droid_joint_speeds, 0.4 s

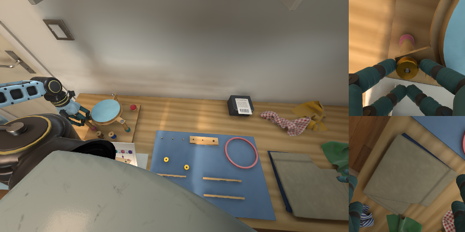R joints 87 94 -88 113 90 -89 -41, 377 -440 282, 0 0 -100, 50 87 1, 112, tips 19 -66 131, 19 66 131, -19 66 131, -19 -66 131. L joints 76 117 -110 97 95 -62 105, 183 599 140, -6 -6 -100, 61 -79 1, 26, tips 19 22 131, 19 -20 131, -19 -7 131, -19 6 132. Torso joints 799. Base. Head 29 57. Camera 112 32 706, 47 26 -84, 48 -88 0

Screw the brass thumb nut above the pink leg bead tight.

[0.00, 0.00, 0.00, 0.00, 0.00, 0.00, 0.00, 0.00, 0.000, 0.000, 0.000, 0.000, 0.000, 0.000, 0.000, 0.000, 0.000, 0.000, 0.000, 0.000, 0.00, 0.01, 0.00, 0.01, 0.00, 0.00, 0.00, 0.97, 0.000, -0.012, -0.004, 0.000, 0.014, -0.006, 0.000, 0.009, -0.007, 0.000, -0.009, -0.007, 0.000, 0.000, 0.000, 0.000, 0.00, 0.00]
